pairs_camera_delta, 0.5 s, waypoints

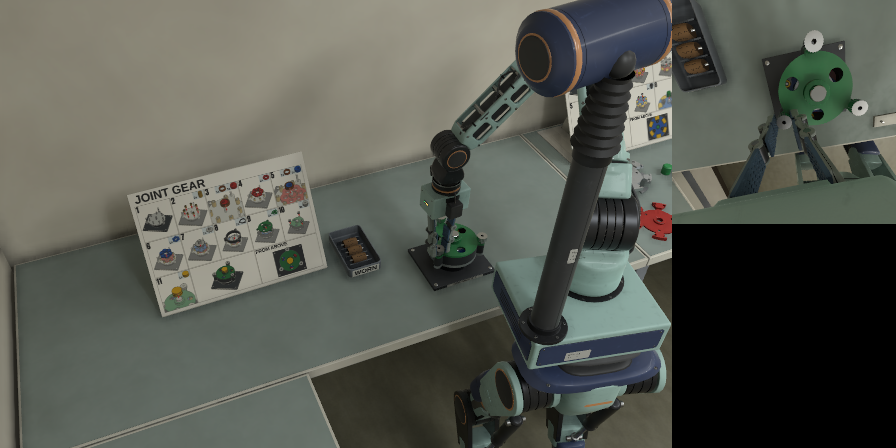R 246 51 1596, 2 74 68, 91 -30 30, 24. Base. Camera 1224, -2 -74 -67

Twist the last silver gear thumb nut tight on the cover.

position x=+1 y=+0 z=+0 rotation rx=+1.1 ry=+39.7 rz=+36.2 grip=-13 | base forward=+0 left=+0 turn_left=+0.0
